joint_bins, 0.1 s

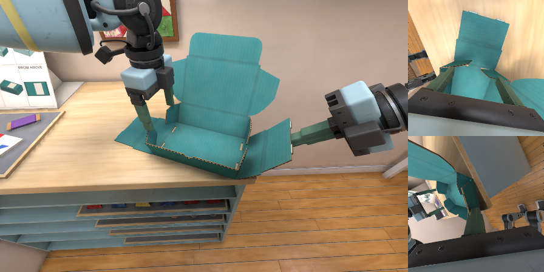R joints 91 67 -34 131 103 -72 82, 440 -196 947, 27 65 -71, -26 -66 -71, 0. L joints 155 19 -112 84 -61 83 -54, 558 89 937, 0 0 -100, 93 -38 0, 94. Torso joints 280. Base. Head -3 46. Camera 232 -4 1181, 70 -4 -72, -5 -100 0

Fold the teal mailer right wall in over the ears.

128 128 128 128 128 128 128 0 127 128 128 127 128 128 128 219 128 128 128 128 128 128
